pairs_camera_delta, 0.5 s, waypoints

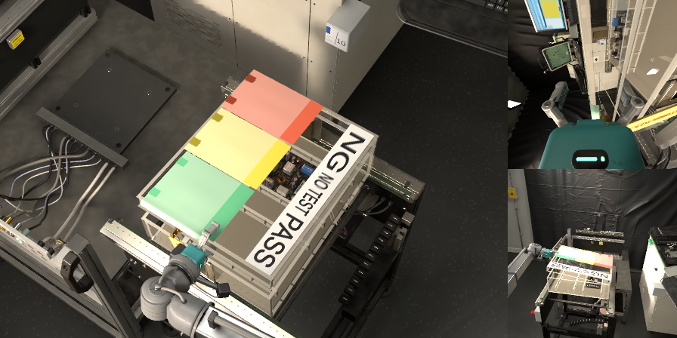R -81 139 1651, 55 -59 59, -12 65 75, 70. Camera 2530, -3 -48 -88

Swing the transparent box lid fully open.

position x=+81 y=+46 z=-30 rotation rx=-0.6 ry=-5.8 rz=-12.1
